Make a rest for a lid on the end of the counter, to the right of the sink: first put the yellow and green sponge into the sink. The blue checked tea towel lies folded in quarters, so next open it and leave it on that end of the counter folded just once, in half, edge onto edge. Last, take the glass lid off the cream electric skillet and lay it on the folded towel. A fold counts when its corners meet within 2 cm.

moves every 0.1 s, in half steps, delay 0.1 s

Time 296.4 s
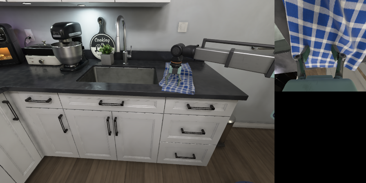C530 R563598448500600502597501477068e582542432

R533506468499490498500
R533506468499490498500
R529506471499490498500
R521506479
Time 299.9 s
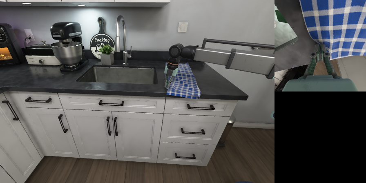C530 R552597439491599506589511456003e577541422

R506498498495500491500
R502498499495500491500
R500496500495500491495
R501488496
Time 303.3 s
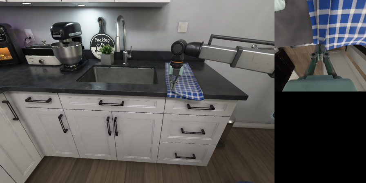C530 R555590422501600502599499484001e577534409

R484510502496498470500
R480514504494500462500
R480516504495500460500
R483518505493500460500
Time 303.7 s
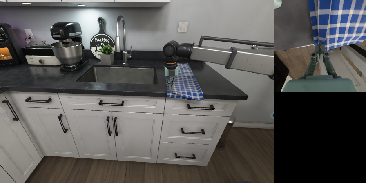C530 R553592423517599499597483485001e567536411

R489520505494500462500
R491518505495500468500
R495516504497500476500
R496510501498500486500
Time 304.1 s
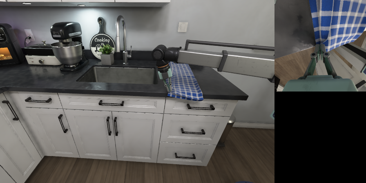C530 R551595423536593496592464485001e554541414

hold
hold
hold
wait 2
R502500499502500514500
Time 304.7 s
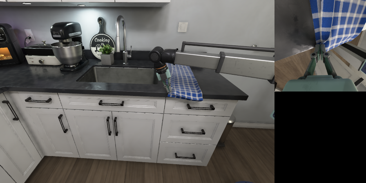C530 R550595423540591496590460486001e550544415

R502500499504500530510
R500500500506500544500
R496498501507500548526
R488498501507500548500
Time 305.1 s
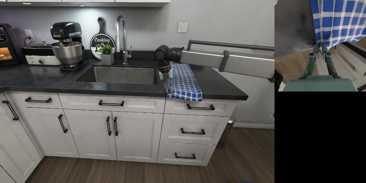C530 R551596423525597498596475485018e557542414

R482498503506500544516
R478500504506500538500
R474502505506500527507
R474504505504500520500
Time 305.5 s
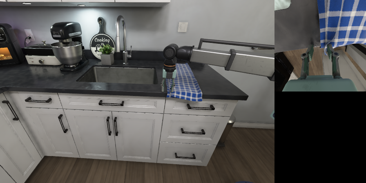C530 R548595424502600501599498484046e568539412

R478504504
R486504502
hold
R498500499501500502500
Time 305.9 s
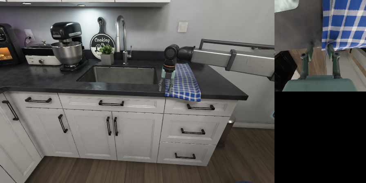C530 R545596425496600503599505484046e569540411

R500500500
hold
hold
R505500503500506500500
R510500507499512498500
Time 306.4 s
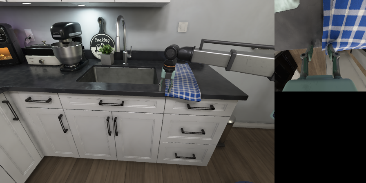C530 R544596424495600503599505484046e569540411

R516498512499518498500
R519498515499522496500
R520498519499522498500
R519498522499518498500
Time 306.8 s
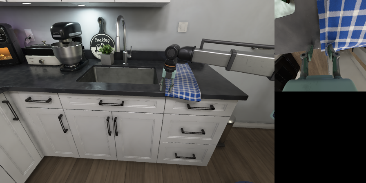C530 R547596426496600503597504476046e571540412

R516500527500516500500
R514500529500514500500
R513500532500512500500
R513500532500512500500
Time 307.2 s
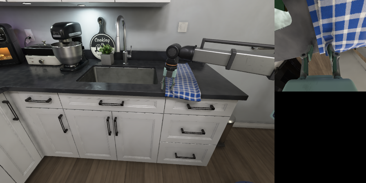C530 R549596430497600503594504467046e573540416

R513500532500512500500
R513500532500512500500
R513500532500512500500
R513500530500510500500
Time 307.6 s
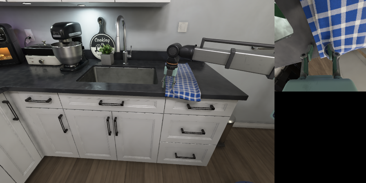C530 R551596435497600503592504460046e574540420

R508500521
hold
hold
hold
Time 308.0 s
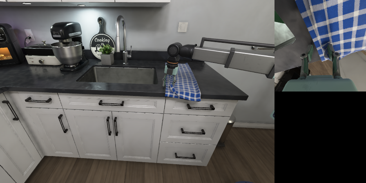C530 R553596439497600503590504456046e576540423

R495500491500496500500
R490500480500492500500
R485500469500488500500
R483500463500488500500
R483500463500486500500
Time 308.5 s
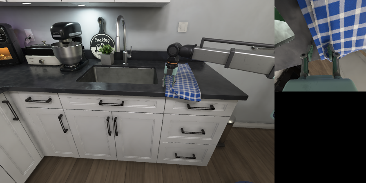C530 R552596437497600503591504459046e575540422

R483498463500486500500
R483498463500486500500
R483498463500486500500
R484500465500482500500
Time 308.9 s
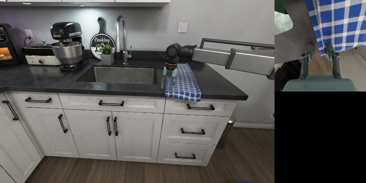C530 R549595431497600503594504466046e572539416

R486500471500478500500
R487500477500478500500
R488498480500480500500
R492498486
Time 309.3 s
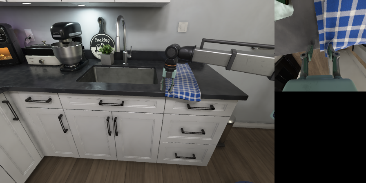C530 R547595426497600503597504477046e571539412

hold
hold
hold
hold
R500484500
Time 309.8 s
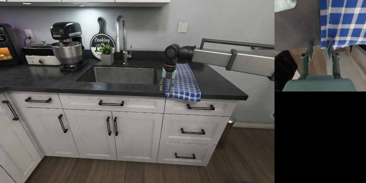C530 R546595424497600503598504482046e570539411

R502464501
R507440504
R516430512
R533436534
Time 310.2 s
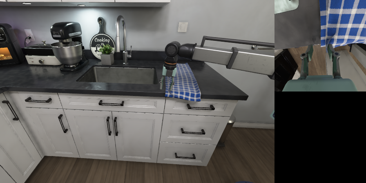C530 R546591424497600503598504482046e570535411

R554452558
R573472583499498498500
R586486598499498498503
R591494607
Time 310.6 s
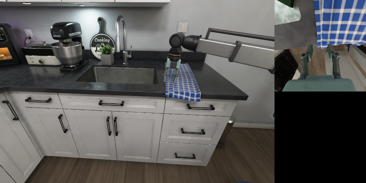C530 R553582431497600502598504482046e576528417

R593496609
R594498611
R596498610
R594498611501500498500
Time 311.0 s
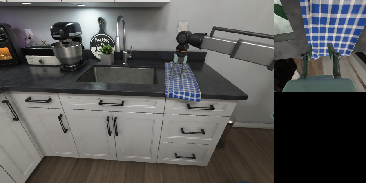C530 R568581449497600502599503483049e589527432

R594496611501498498503
R593496609
R596498610
R596498610499500498500
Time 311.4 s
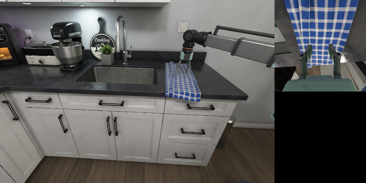C530 R583580467498600502599503484052e602526448

R596498610
R594498611
R593498609501500498503
R594498611
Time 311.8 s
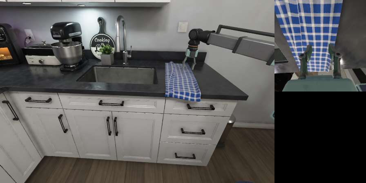C530 R599580485498600502599502484052e615526464

R594498611
R596498610500498500500
R596498610
R595498608499498498500
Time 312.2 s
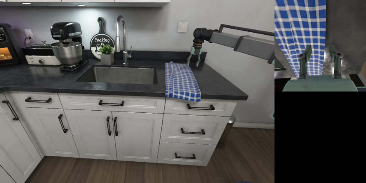C530 R614580502499600502599502484055e627526480

R593496609
R593496609
R594498611501500498504
R594498611
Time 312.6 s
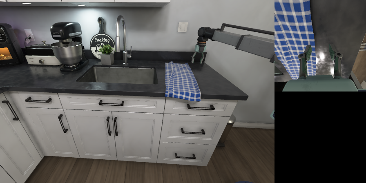C530 R629579520499600501599501485055e640525496

R594498611
R592498607
R586498600
R571498582
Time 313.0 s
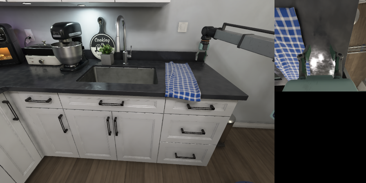C530 R645579538500600502599501485059e652525513

R553498562500498500500
R531500537
hold
hold
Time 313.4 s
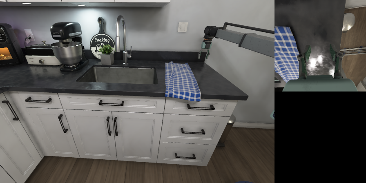C530 R655579549500600502599501486059e661524524

hold
R502500499
hold
B500502500
B500511500
B501524500
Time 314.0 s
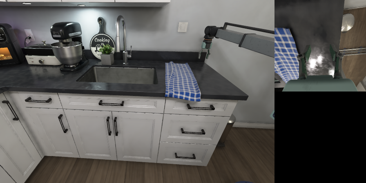C530 R655579550500600502599501486059e661524525

B501538500
B500549500
B500558500
B500564500
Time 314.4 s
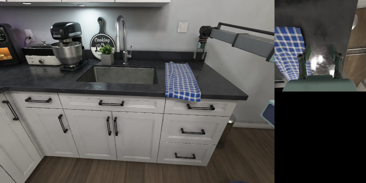C530 R642579551500600502599501486059e648524526

B500568500
B500568500
B501566500
B501561500
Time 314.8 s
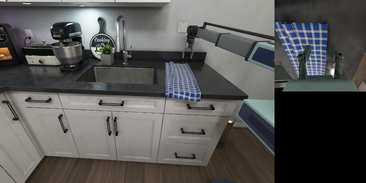C530 R615579552500600502599501486059e621524527

B500553500
B499543500
R502498499 B500531500
B501519500
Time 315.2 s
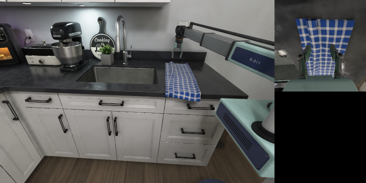C530 R592579554500600502599500486059e598524529

R502500501500500500500
hold
hold
hold
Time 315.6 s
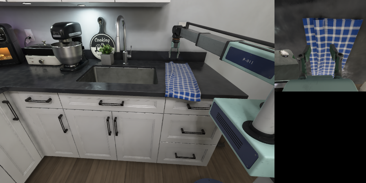C530 R587579554500600502599500486059e593524529

hold
hold
R503514503500500500497
R504532505499498498491
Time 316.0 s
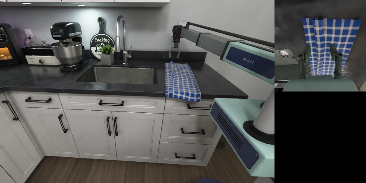C530 R588579554500600502599500486059e593524529

R507554509499496498500
R510568512499496496497
R510566512501496496500
R509558510
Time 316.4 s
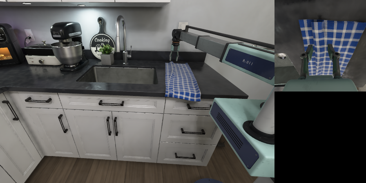C530 R588587556501600501599499488047e594530530

R504544505
R501530504500498500500
R498524501
R498520501
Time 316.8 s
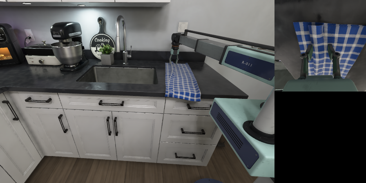C530 R589594557502600502599498489047e594538531

R498518501
R498516501
hold
hold
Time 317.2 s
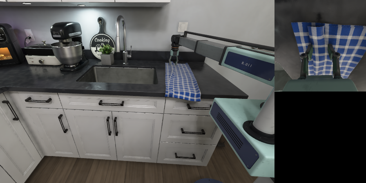C530 R589597557502600501599498489047e594541532

R500504500
hold
hold
R496502501499500498493
R494502500
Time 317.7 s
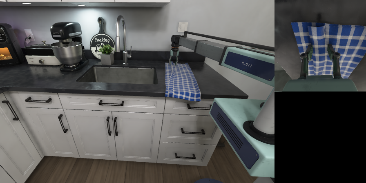C530 R589597557502600502599498489047e594541532

hold
hold
R498500501499500490500
R496498501498500478500
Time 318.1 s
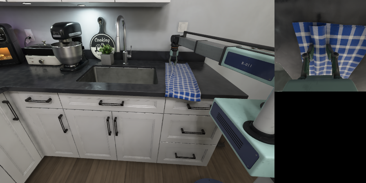C530 R588597557503600501599498489040e593541532

R496496501497500468500
R494494502496500464500
R494494502495500462500
R494494502495500462497
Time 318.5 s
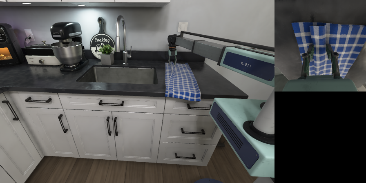C530 R588596557516599500598484489040e585541533

R492494500497500461500
R492494500498500463500
R494496500499500473500
R496498501498500484500
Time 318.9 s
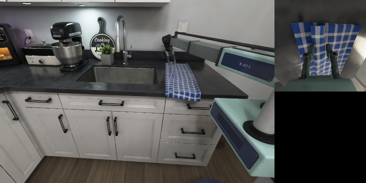C530 R587595557536593498593464490037e574542534

hold
R500502500
hold
hold
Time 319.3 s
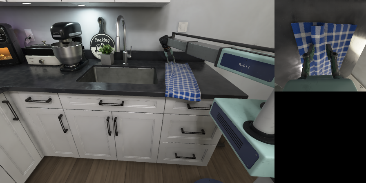C530 R586595557542591497590458490037e571543535

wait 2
R504498499502500516500
R508494498502500531497
R514492498504500545500
R520490498505500548500
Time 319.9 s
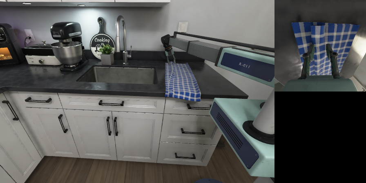C530 R587594557534594498594466490035e574542535

R520496498505500548500
R520502498505500546500
R514510498503500532500
R508516500
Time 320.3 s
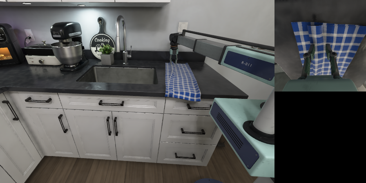C530 R590594557508600501599492489034e590538532

R502520499
R500520500501500502500
R500514500
hold
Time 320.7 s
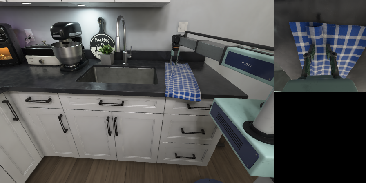C530 R591597557503600501599497490034e595540532

hold
R500506500501500502500
R500506500501500504492
R498506501
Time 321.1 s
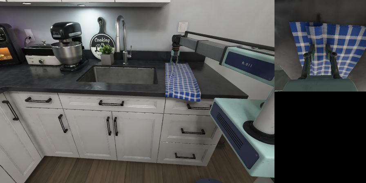C530 R590597557502600502599499490034e595541531

R494504502
hold
hold
hold
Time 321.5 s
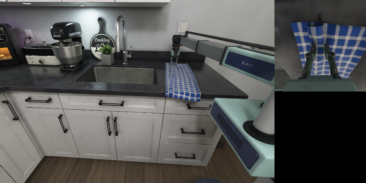C530 R590597557500600502599500490026e596541531

hold
R498504501498500492500
R496502501498500484496
R494500502497500474500
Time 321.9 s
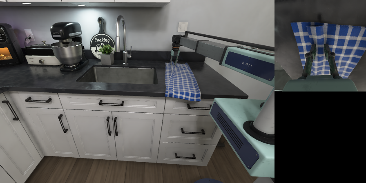C530 R590597557502600502599499490026e595541531

R494498502497500468500
R494498502497500461500
R492498502496500457500
R492498502495502454500
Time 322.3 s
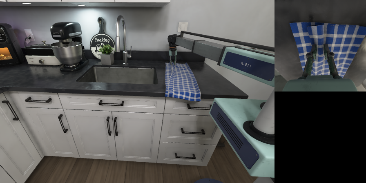C530 R589596557519598500598481490022e587541533

R492496502495500454500
R494498502497500466500
R498500501498500480500
R500502500
